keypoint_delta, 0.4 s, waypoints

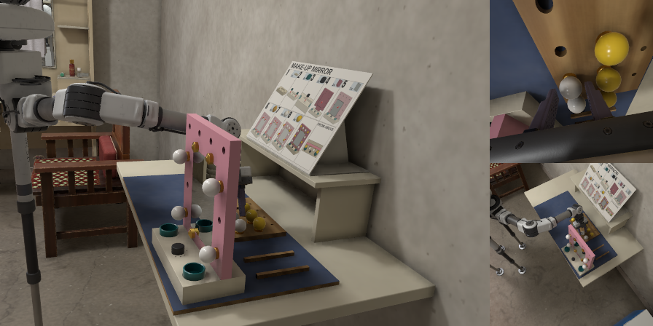R 2 444 1022, 16 91 -39, 93 0 38, 41. Base. Camera 501, 2 28 96, 100 -7 0

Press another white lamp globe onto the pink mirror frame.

R499510499517501507486501495 B500500500
